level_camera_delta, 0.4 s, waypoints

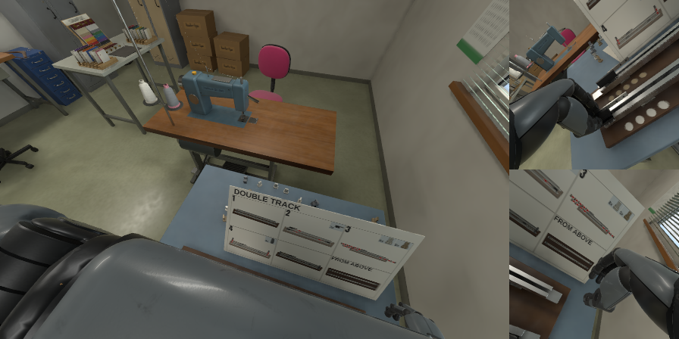R 370 610 -74, 0 100 0, 37 0 93, 29, tips 17 24 123, 26 69 125, 6 70 124, -13 40 66. L -297 677 32, -1 100 5, -30 4 -95, 0, tips 17 -36 123, 24 -53 124, 6 -53 124, -14 -42 57. Base. Camera 739, 0 81 59, 100 0 0

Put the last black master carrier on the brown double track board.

R500500500500500500501t500500500i500500500m500500500r500500500 L506500498500500499499t502485495i499509497m500506497r500501501 B500500500
